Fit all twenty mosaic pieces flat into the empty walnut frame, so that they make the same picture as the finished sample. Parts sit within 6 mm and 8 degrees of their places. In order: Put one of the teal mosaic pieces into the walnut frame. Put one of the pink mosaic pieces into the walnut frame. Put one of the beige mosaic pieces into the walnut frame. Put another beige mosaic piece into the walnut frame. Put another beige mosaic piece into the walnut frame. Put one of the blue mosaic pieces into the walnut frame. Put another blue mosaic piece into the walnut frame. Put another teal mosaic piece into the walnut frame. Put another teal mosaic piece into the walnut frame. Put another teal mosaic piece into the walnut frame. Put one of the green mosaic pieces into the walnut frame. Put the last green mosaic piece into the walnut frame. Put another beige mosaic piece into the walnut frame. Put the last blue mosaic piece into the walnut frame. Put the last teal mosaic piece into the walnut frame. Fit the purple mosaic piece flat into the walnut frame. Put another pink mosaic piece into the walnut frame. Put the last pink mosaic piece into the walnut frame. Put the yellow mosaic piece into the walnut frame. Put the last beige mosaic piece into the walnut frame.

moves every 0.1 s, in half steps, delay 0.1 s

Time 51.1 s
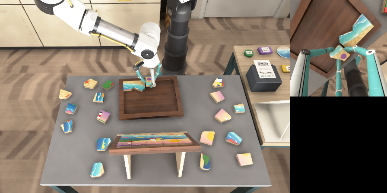C556 R503716417501600500477500597037t500478698i522514699m477514699e426598416

Rt500504499
R500500500i487496497m513494496
R499502499
hold
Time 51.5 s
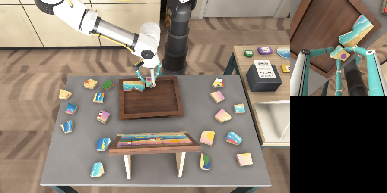C556 R503716417501600500477500597037t500478698i522514699m477514699e426598416

Rm512495497
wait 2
R500502503
R499506501
R499510501
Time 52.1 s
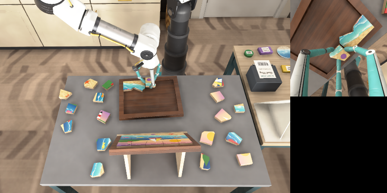C556 R502717417501600500477500597037t500478698i521514699m477514699e426598416

R500512503
R500508503
R499504504
Rt500504499i489497497m513496496
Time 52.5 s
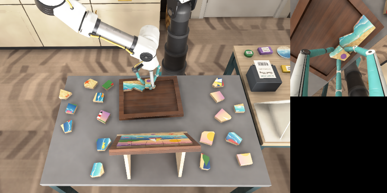C556 R502719416501600500477500597037t500478698i521514699m477514699e426599416

hold
hold
Rt500502500i495498499m507498499
R500498503t500499500i500500501m500500501
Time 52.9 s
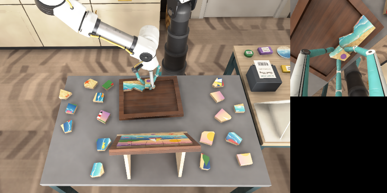C556 R502719417501600500477500597037t500478698i521514698m477514699e426599416

Ri501501500m499500500
Rt500498500i502501500m499501500
Rt500498500i502502500m499501499
Rt500497500i502502500m499501500
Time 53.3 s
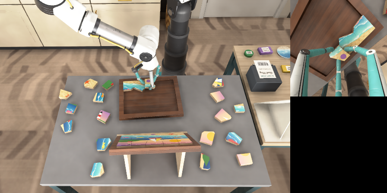C556 R501719417501600500477500597041t500475699i523515699m474515699e426599416

Rt500498500i502502500
Ri502501500m501500500
hold
Ri502501501
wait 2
R502490504
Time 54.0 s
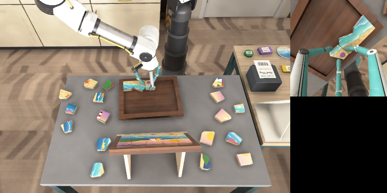C556 R501719417501600500477500597044t500473699i525516699m475515699e426599416

R497478503500498500500
R482468502500496500500t500498500i500499500
R459466500500492500500t500496500i501499500m499500500
R429474496500488500500t500496501m498500500
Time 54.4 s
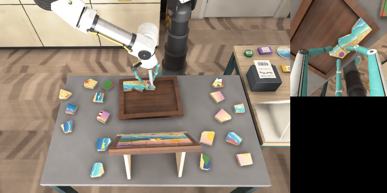C556 R498714416500600501475500597047t500471699i526516699m475515699e426590416

R404482494500484500500t500497501i502500500
R389490492500482500500
R384494492500482500500t500499500m499501500
R384498495500482500500
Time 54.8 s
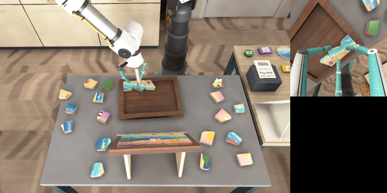C556 R480712415500600501465499594051t500468700i528516699m473516699e430566419

R384500495500482500500t500499500i501500500m498501500e545418499
R388500496500482500500t500499500
R392498494499484499500t500499500i501501500e532456495
R392498492497484500500t500499500i501501500e487480537
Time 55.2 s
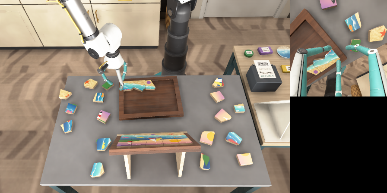C556 R458712413501600501454499589053t500467699i528517699m471517699e438553419

R389498492497482500500t500499500i501501500e448502575
R388500496499480501500t500499500e426518604
R391500499500480500500t500499500i501500500m499501500e422528614
R391500496500480500500e428536614
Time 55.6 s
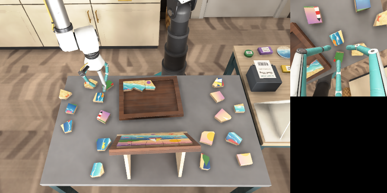C556 R437712410500600501445499583055t500466699i529517699m471517699e428553434

R391498496499480499500e438540606
R388498496500480500500
R387498495500482500500
R389502492500482500500
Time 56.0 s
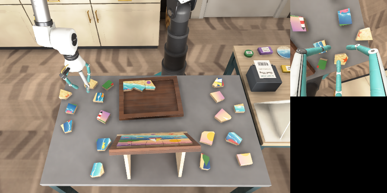C556 R417713409501600501436500577056t500466699i530517699m470517699e419559450

R394506493499482501500
R409516494499484501500
R426524494499488501500
R450528494499490501500
